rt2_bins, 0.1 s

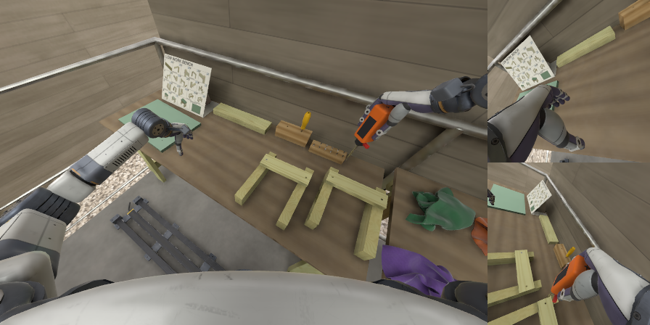R 493 -360 379, 6 17 -98, 97 24 10, 38, tips 12 16 128, 21 69 129, 2 68 125, -10 42 58, -22 41 53. L 629 255 168, 0 0 -100, -98 19 0, 84, tips 15 2 125, 21 -96 126, 4 -96 125, -12 -97 122, -27 -96 107. Base. Head 0 52. Camera 125 0 685, 62 0 -79, 0 -100 0

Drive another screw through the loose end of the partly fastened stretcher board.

0 140 125 122 128 128 119 195 128 128 128 128 128 128 128 128 128 128 128 128 128 128 128 128 128 128 128 128 128 33 128 128 128 128 128 128 128 128 128 128 128 128 128 128 128 128 128 128 128 128
